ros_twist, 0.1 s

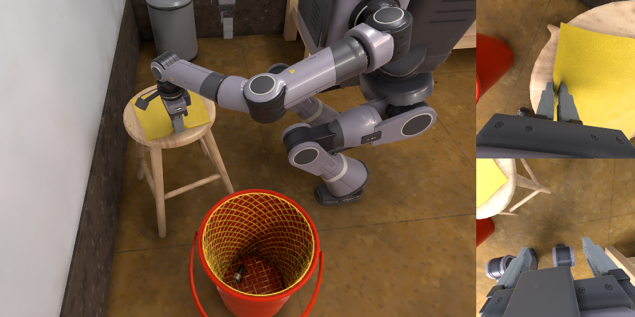R 363 -166 601, 0 0 -100, 0 -100 0, 94. L 541 145 464, 0 -1 -100, 31 -95 1, 12. Camera 448 881 1169, -8 -64 -76, -99 12 0

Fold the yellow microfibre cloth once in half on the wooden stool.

right_twist: {linear: {x: 0.000, y: 0.000, z: 0.000}, angular: {x: 0.00, y: 0.00, z: 0.00}}
right_gripper: {position: 0.094}
left_twist: {linear: {x: 0.002, y: 0.005, z: 0.000}, angular: {x: 0.00, y: 0.00, z: 0.00}}
left_gripper: {position: 0.009}
